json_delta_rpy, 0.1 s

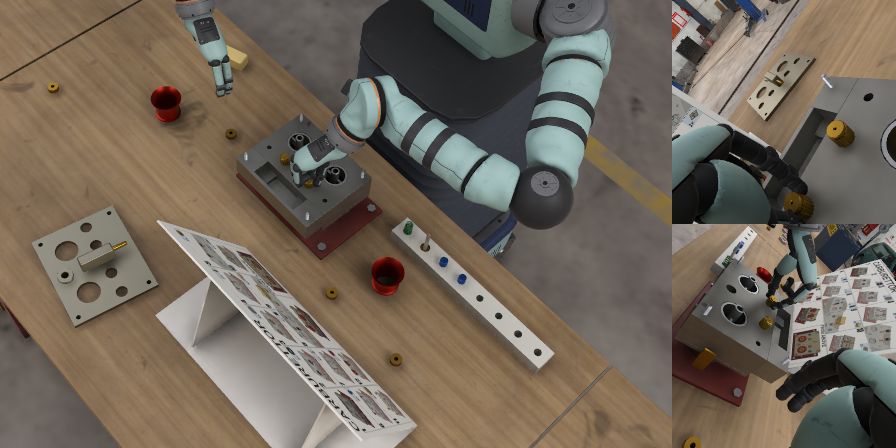R 476 -173 966, -1 0 -100, 36 93 0, 54, tips 13 6 105, 18 73 105, 3 72 105. L 478 65 915, 0 0 -100, -95 31 0, 1, tips 5 -30 105, 21 -48 106, 6 -38 58. Base. Camera 1048 630 2143, -38 -33 -86, -73 68 6

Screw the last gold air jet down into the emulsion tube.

{"left": {"thumb": {"thumb_x": -2.0, "thumb_y": 1.8, "thumb_z": 0.1}, "index": {"index_x": 1.5, "index_y": -1.3, "index_z": 0.1}}}
